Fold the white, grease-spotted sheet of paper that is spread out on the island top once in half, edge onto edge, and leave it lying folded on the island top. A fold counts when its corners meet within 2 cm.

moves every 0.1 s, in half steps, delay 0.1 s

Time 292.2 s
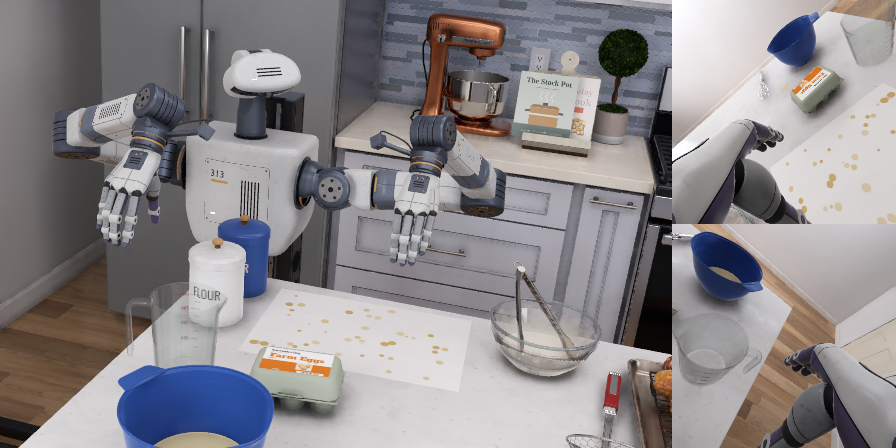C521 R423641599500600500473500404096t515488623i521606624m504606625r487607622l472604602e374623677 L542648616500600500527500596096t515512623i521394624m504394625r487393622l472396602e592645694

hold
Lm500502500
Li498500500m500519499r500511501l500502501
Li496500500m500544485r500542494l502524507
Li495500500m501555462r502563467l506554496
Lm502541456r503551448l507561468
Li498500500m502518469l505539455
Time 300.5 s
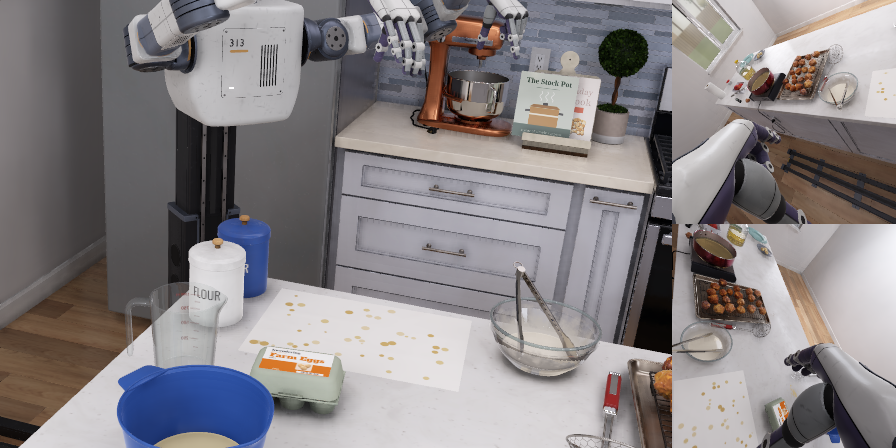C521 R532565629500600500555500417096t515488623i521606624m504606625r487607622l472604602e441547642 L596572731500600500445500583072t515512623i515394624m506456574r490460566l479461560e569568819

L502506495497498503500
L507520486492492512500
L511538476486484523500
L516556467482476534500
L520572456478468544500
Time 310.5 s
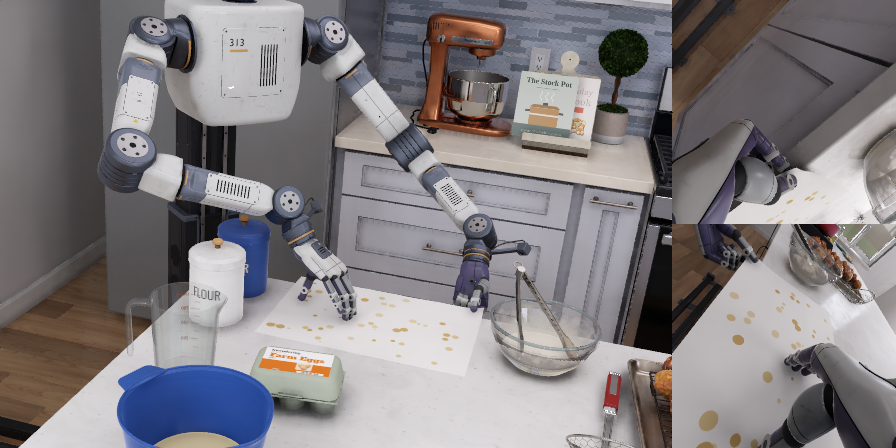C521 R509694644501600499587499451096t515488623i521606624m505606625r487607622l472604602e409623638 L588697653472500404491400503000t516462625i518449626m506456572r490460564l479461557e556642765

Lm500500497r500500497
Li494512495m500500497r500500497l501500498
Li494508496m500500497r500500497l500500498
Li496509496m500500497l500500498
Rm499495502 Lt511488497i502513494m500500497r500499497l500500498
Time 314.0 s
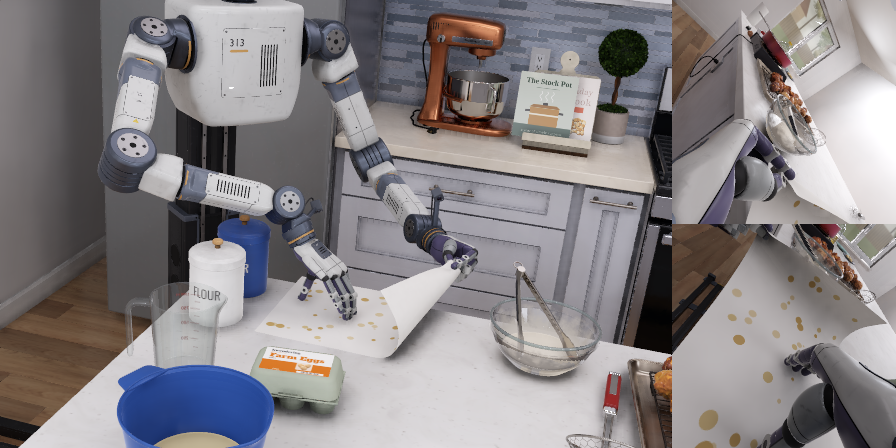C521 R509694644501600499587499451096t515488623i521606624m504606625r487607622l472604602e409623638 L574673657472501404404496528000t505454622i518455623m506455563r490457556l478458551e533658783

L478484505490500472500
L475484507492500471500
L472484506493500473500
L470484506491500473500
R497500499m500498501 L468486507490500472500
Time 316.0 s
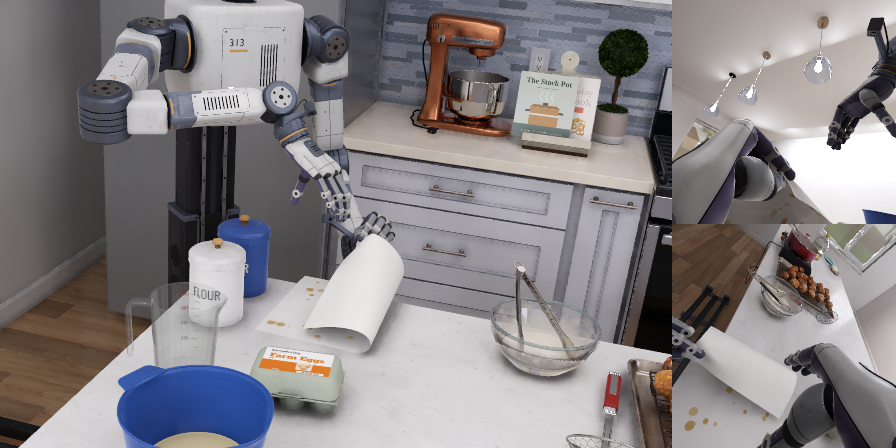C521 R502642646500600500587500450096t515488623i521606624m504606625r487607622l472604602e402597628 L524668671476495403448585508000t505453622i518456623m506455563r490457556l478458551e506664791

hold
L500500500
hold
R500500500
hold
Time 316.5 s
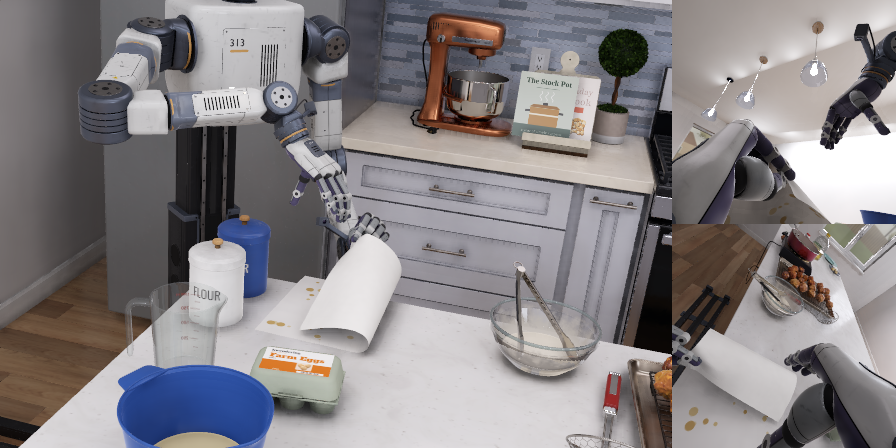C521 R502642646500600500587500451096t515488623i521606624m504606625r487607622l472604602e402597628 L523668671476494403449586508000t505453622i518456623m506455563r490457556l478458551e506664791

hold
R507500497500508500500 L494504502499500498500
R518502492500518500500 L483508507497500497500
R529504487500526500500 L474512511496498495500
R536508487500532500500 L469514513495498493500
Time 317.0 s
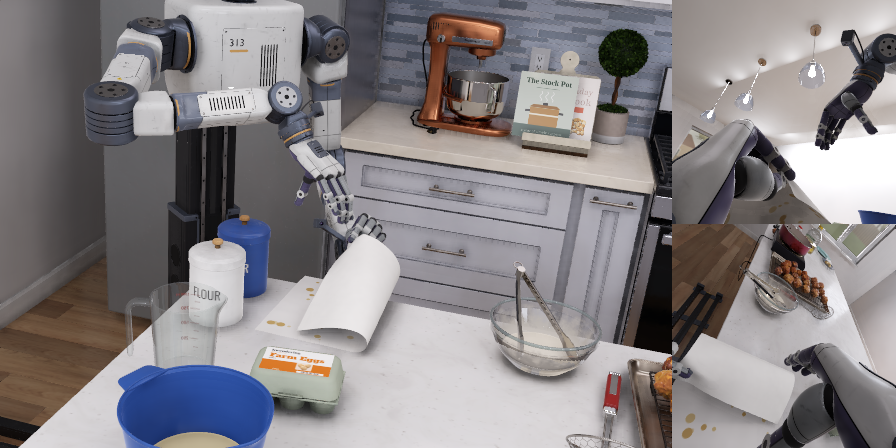C521 R506643644500600500580500441096t515488623i521606624m504606625r487607622l472604602e408598628 L520669672476493403451587506000t505453622i518456623m506455563r490457556l478458551e504664791

R536512487498534501500 L467518514493498494500
R535514485498536501500 L465520515493498494500
R533516486500536500500 L467522514492498492500
R532518488500536500500 L466524512492500492500
R530520489500534500500 L468526512495500493500
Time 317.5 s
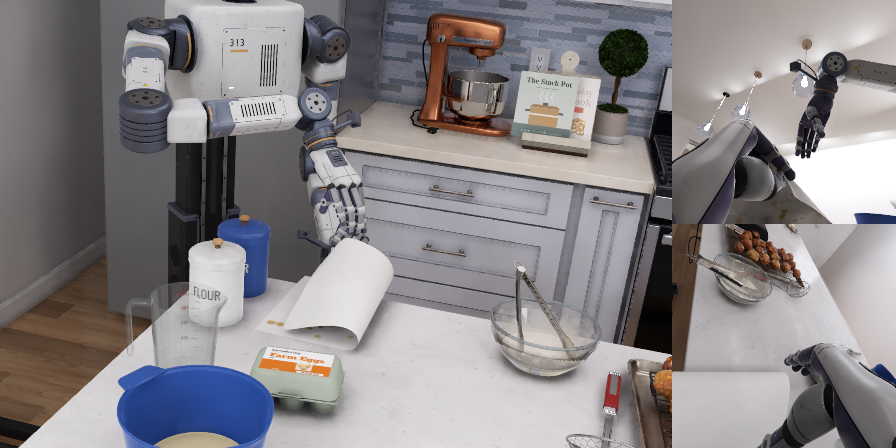C521 R515647641500600501557501418096t515488623i521606624m504606625r487607622l472604602e423601631 L511675676478488403456590499000t505453622i518456623m506455563r490457556l478458551e499664789

R529522487498534501500 L470526511495498493500
R526524489498536501500 L472528510493498494500
R525524492500536500500 L473528507494498496500
R523526492500534500500e547500517 L476532506494500496500
R523526492498534501500e548488516 L483536505494500496500
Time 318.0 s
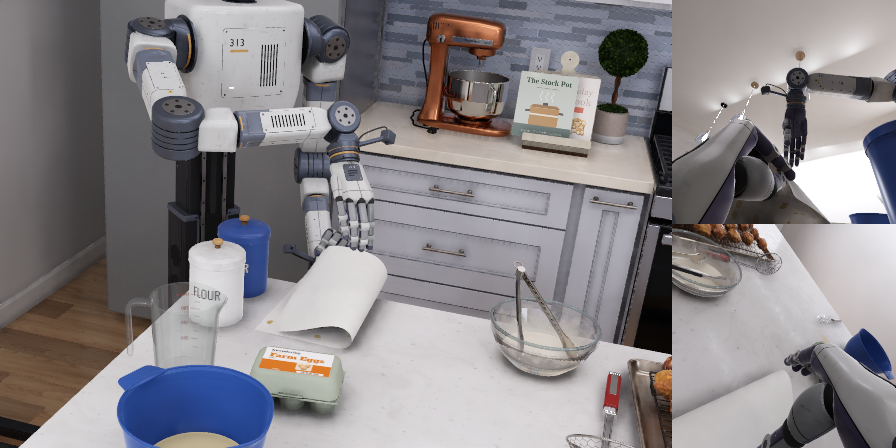C521 R522653638500600501527501404096t515488623i521606624m504606625r487607622l472604602e436604636 L503683679479484404461592493000t505453622i518456623m506455563r490457556l478458551e496665784

R521528493498534501500e547484517 L488536503496498500500
R519534494500536500500e544498522 L494530501
R518540492499536498500e546504526 L498518501
R517546495500536500500e545506529 L500506500
R517546495500534500500e545512533
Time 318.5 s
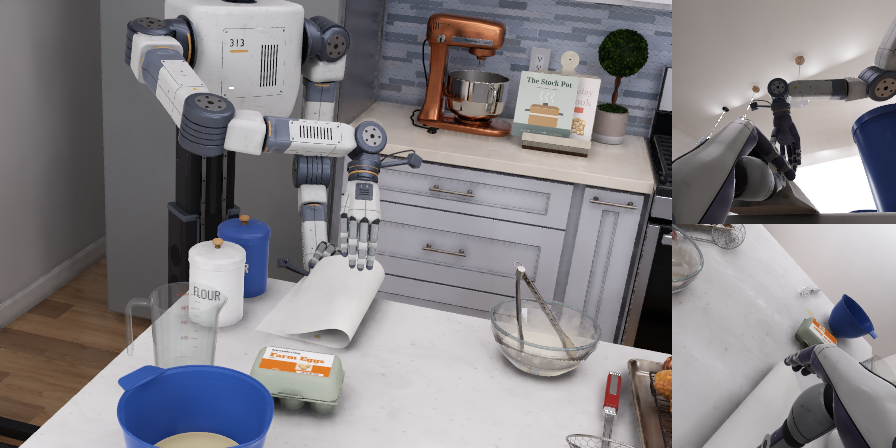C521 R527663636500600500493500400096t515488623i521606624m504606625r487607622l472604602e449603642 L502689679480482404461592491000t505453622i518456623m506455563r490457556l478458551e496666778

R515548496500534500500
R512546497498532501500
R507538497498524501500
R504524498499516498500
R500510500
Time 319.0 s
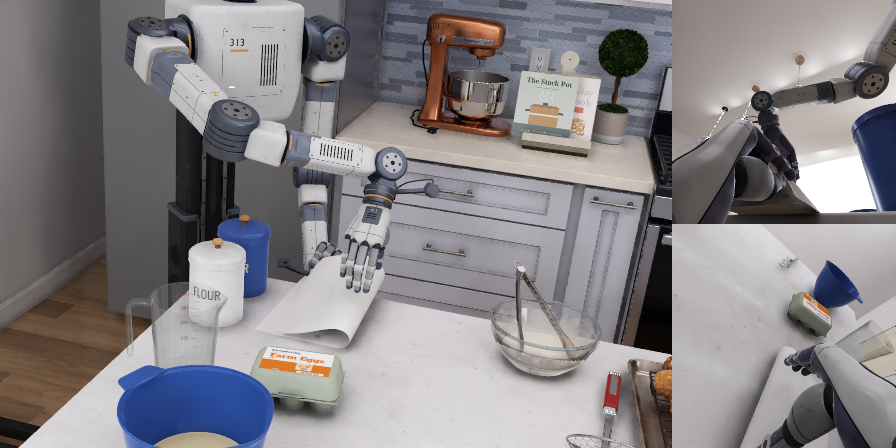C521 R530674635500600500468500405096t515488623i521606624m504606625r487607622l472604602e457608650 L502689679479482404461592491000t505453622i518456623m506455563r490457556l478458551e496665778

hold
hold
hold
hold
R502524499501498502500
R502548499
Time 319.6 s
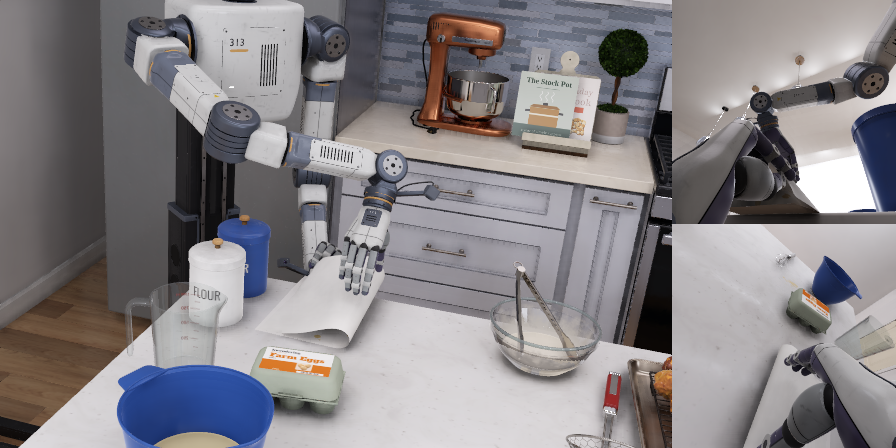C521 R530674635500600500468500405096t515488623i521606624m504606625r487607622l472604602e457609651 L502689679479482404461592491000t505453622i518456623m506455563r490457556l478458551e496665778

R500562500
R500560500
R501554502
R501544502
R500534500
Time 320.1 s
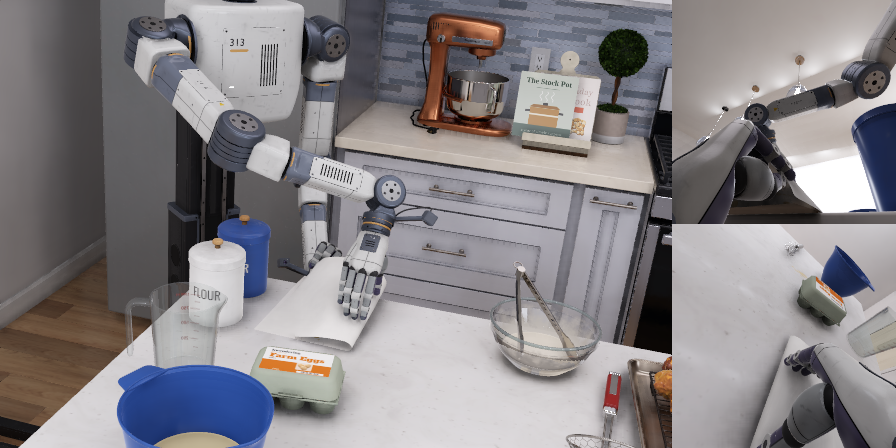C521 R530690635499600500469500405096t515488623i521606624m504606625r487607622l472604602e459616657 L502689679479482404461592491000t505453622i518456623m506455563r490457556l478458551e496665778

R500526500
R500516500
R499510498
hold
hold
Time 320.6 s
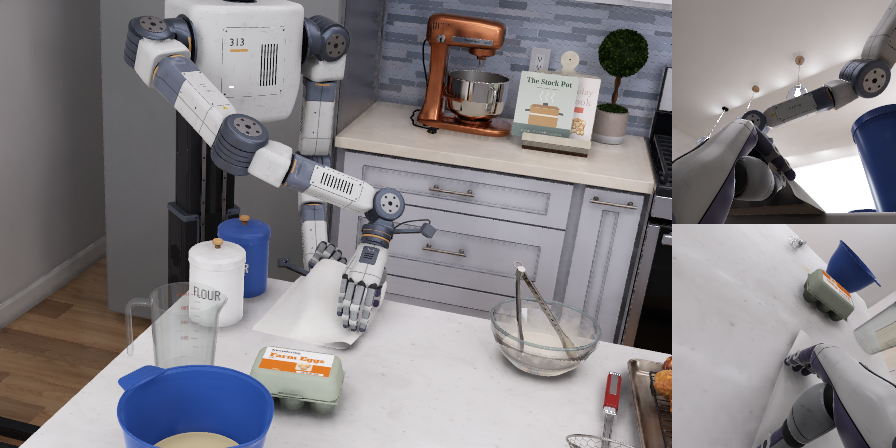C521 R530694635499600499469499405096t515488623i521606624m504606625r487607622l472604602e460617659 L501689680479482404461592491000t505453622i518456623m506455563r490457556l478458551e496665778

hold
Rt501500500
Rm501501501
Lt510494499i501505498m500500501r500500501l500500501
Lt508513502i498486503m500500502r500501504l500500503
Lt509532504i497465504m500501506r500502508l501502506
Lt510540503i497460503m500501507r500501506l501502507
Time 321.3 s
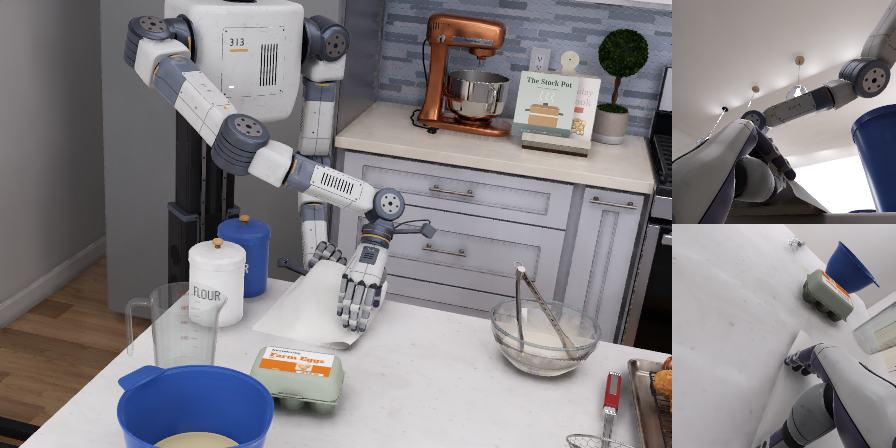C521 R530694635499600499469499405096t516488623i521606624m504606625r487607622l472604602e461617659 L501689680479482404461592491000t509463624i517446625m506455565r490459560l478459554e496665778

Rt499500500 Lt508536500i498462499m500500505
Lt502517498i499483498m500500506r500500502l500501503
Lt500505499i500494499m500501505r500500502
hold
Lt499499500r500501501
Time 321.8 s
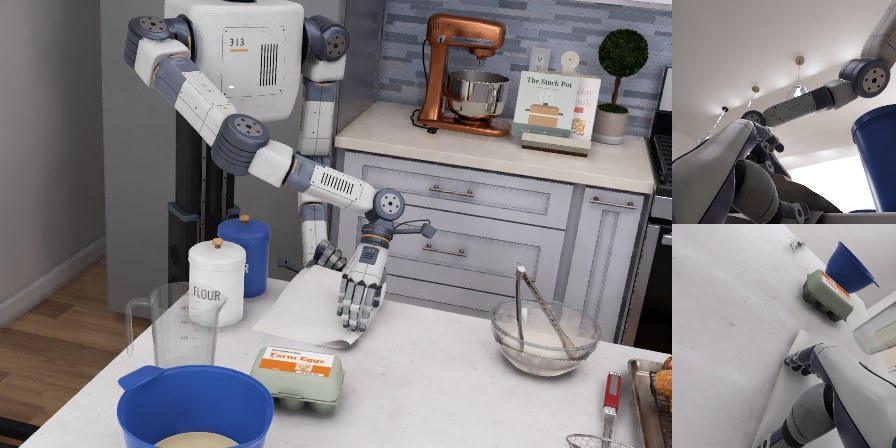C521 R530694635499600499469499405096t515488623i521606624m504607625r487607622l472604602e461617659 L501689680479482404461592491046t515495624i515411625m506457575r490459565l478461559e496665778

Li500501500r500501501
L502500504
L506498515
R498506494 L511496530
R496506486 L515494544
R492506475502498499500m500500501 L518492557
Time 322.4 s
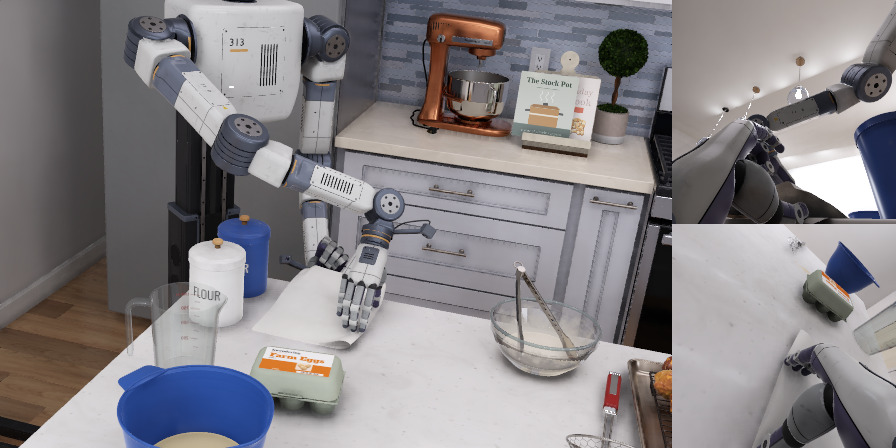C521 R530694634499600499469499405096t515488623i521606624m504607625r487607622l472604602e460617659 L503688686479482404461592491045t515495624i515412625m506457575r490460566l478461559e496665785

R489508464502496499500 L519492564498500501500
R487508454504496498500 L519492564
R485508450504496498500 L517492560
R485508456504496498500 L513494546e516490543
R489508464 L512496532e521492533
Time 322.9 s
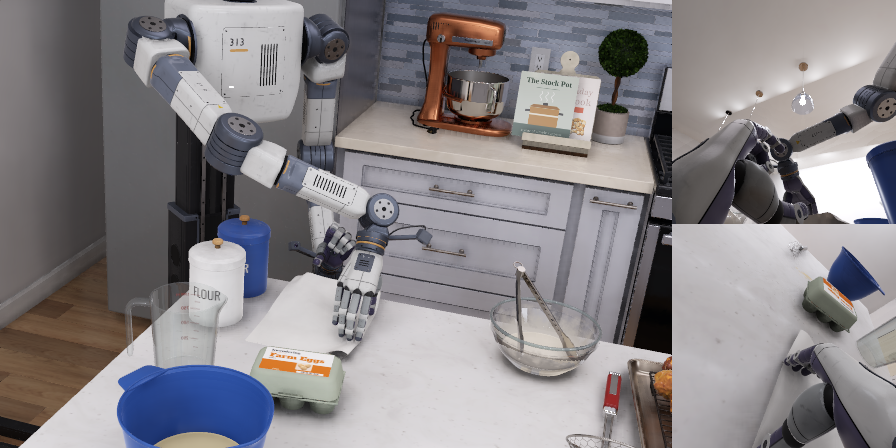C521 R527694624499600499472498404096t515488623i521606624m504606626r487607622l472604602e457616654 L508685702479482404461592491045t515495624i515412625m506457575r490460566l478461559e499662799

R493508473504498498500 L507498517e514494518
R495508483 L504498505
R496496491
R497476497
R502458504
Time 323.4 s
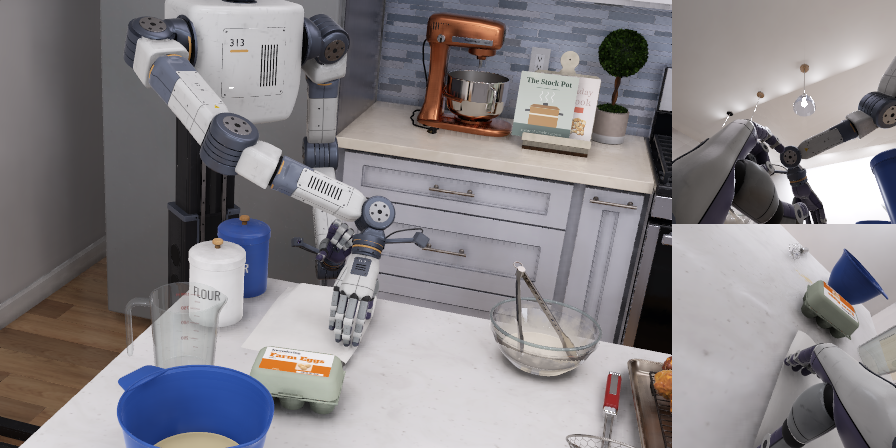C521 R526692620500600500473500404096t515488623i521606624m504607626r487607622l472604602e455615652 L509685705479481404461592491045t515495624i515412625m506457575r490460566l478461559e501661802

R506452515m500500499
R513462536 L499500503
R520480557
R524502560e521512524
R519524549
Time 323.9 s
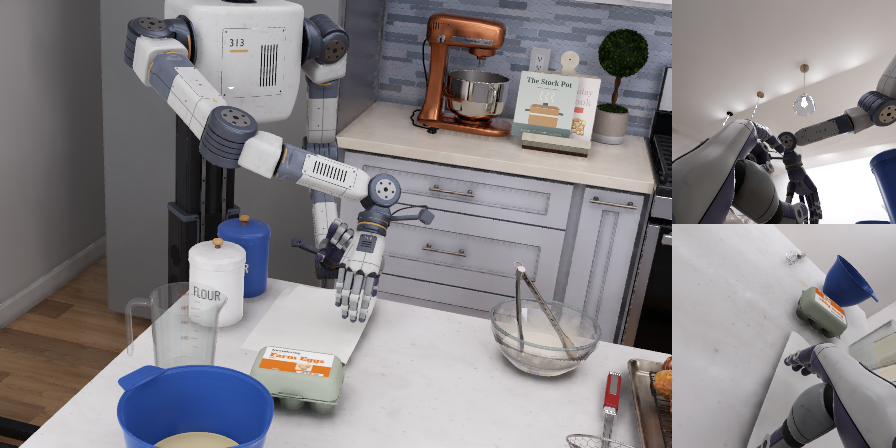C521 R530685630500600500473500404096t515488623i521606624m504607625r487607622l472604602e457612652 L509685705479481404461592491045t515495624i515412625m506457575r490460566l478461559e500661802

R512538534
R506540515
R502536506
R500526500
R500516500
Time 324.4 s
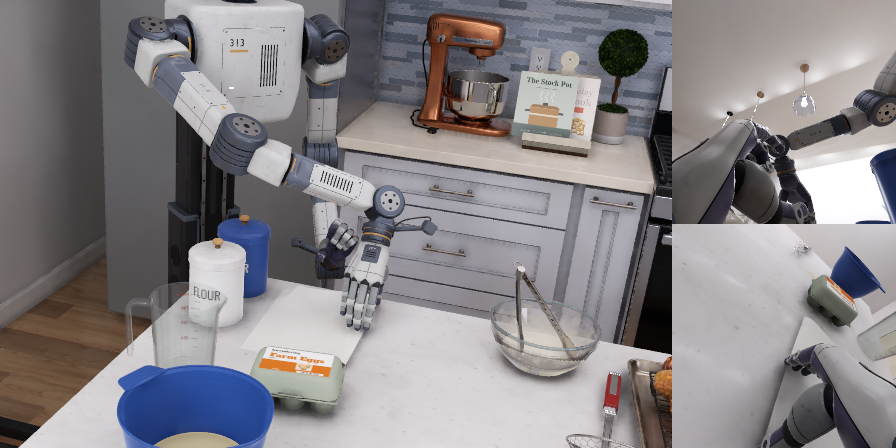C521 R532694635500600500473500404096t515488623i521606624m504607625r487607622l472604602e460617658 L509685705479481404461592491045t515495624i515412625m506457575r490460566l478461559e500661802

hold
R498508501
Rm500499501
hold
R499506498
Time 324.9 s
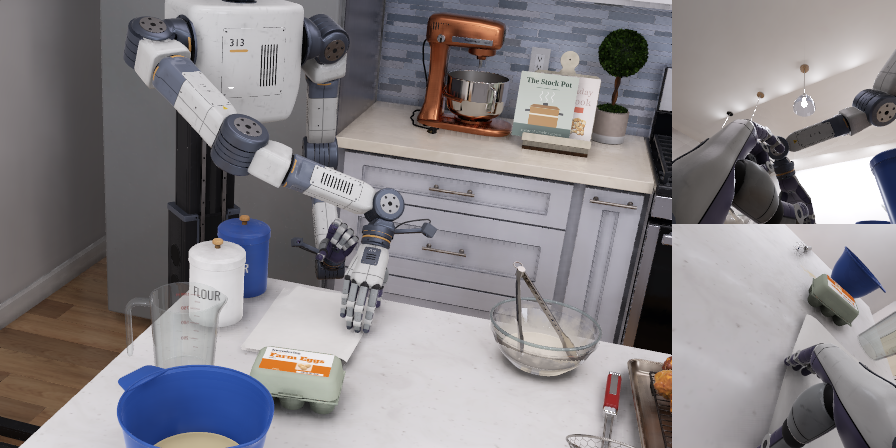C521 R532694635500600499473499404096t515488623i521606624m504607625r487607622l472604602e460617659 L508685705479481404461592490045t515495624i515412625m506457575r490460566l478461559e501661802

hold
R499492498
R499464498m500498501
R500434496m500499500
R499414498
R502406499m500501500
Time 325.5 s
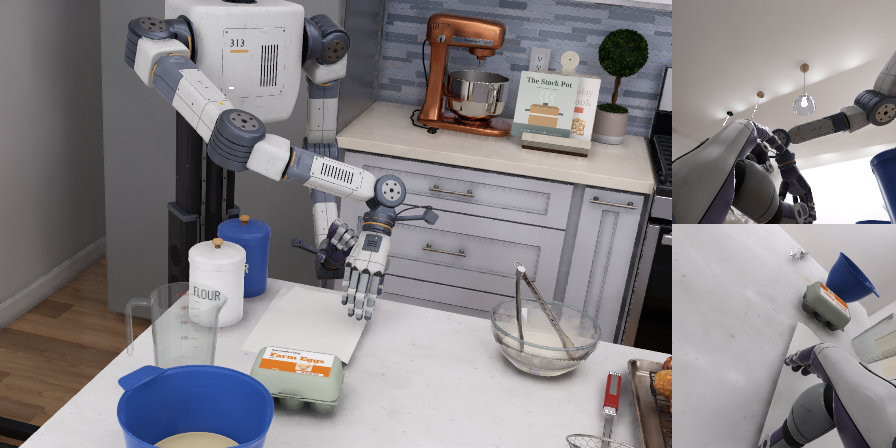C521 R531682634500600500473500404096t515488623i521606624m504606626r487607622l472604602e458611653 L509685705479481404461592491045t515495624i515412625m506457575r490460566l478461559e501661802

R510406498m500501500e500458480
R519408494e509460492
R525412493
R527422493
R525438493
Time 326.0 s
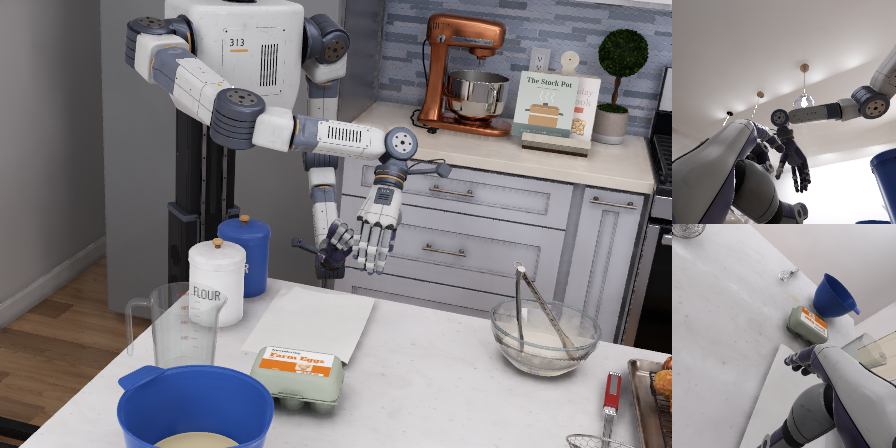C521 R536658633500600500473500404096t515488623i521606624m504606626r487607622l472604602e461599650 L509685705479481404461592491045t515495624i515412625m506457575r490460566l478461559e501661802

R517460495
R507482497
hold
hold
hold
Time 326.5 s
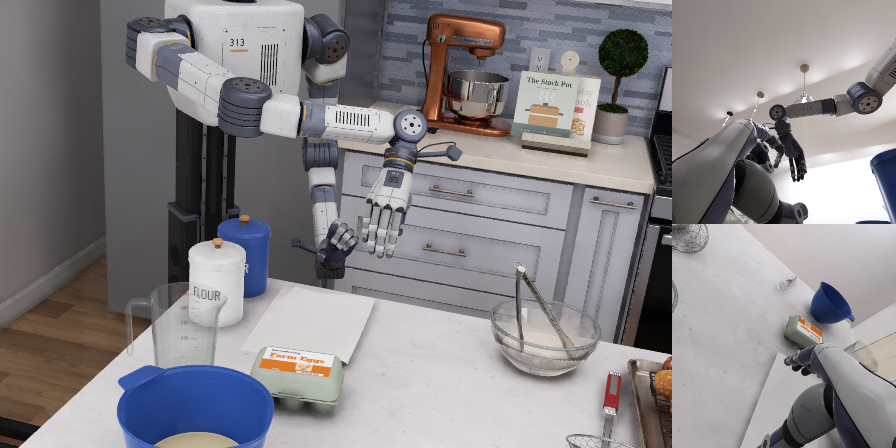C521 R539652632500600500473500404096t515488623i521606624m504606626r487607622l472604602e463596651 L509685705479481404461592491045t515495624i515412625m506457575r490460566l478461559e501661802

hold
hold
hold
hold
hold
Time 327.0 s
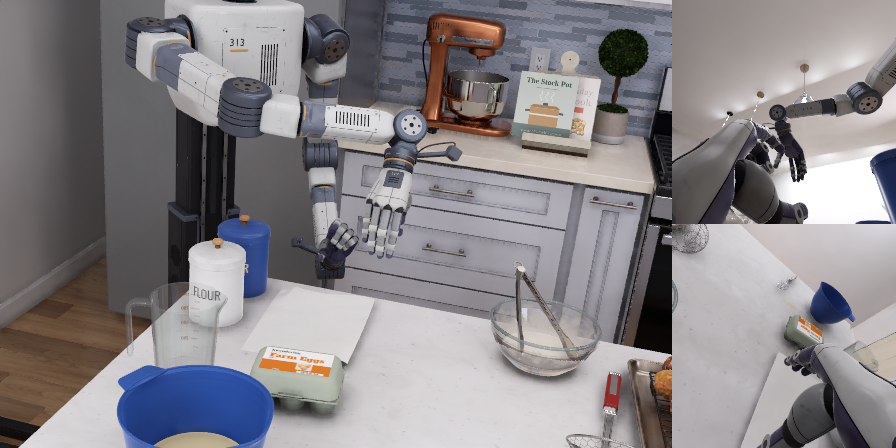C521 R539653632500600500473500404096t515488623i521606624m504606626r487607622l472604602e463596651 L509685705479481404461592491045t515495624i515412625m506457575r490460566l478461559e501661802

hold
hold
hold
hold
hold
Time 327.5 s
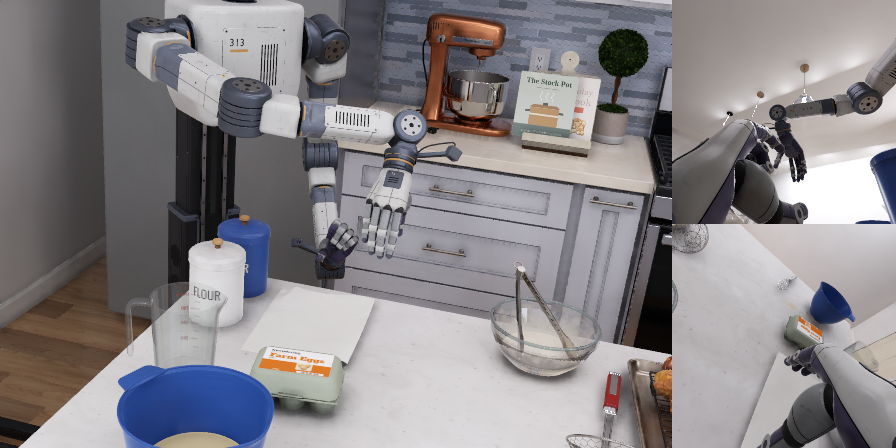C521 R539653632500600500473500404096t515488623i521606624m504606626r487607622l472604602e463596651 L509685705479481404461592491045t515495624i515412625m506457575r490460566l478461559e501661802

done
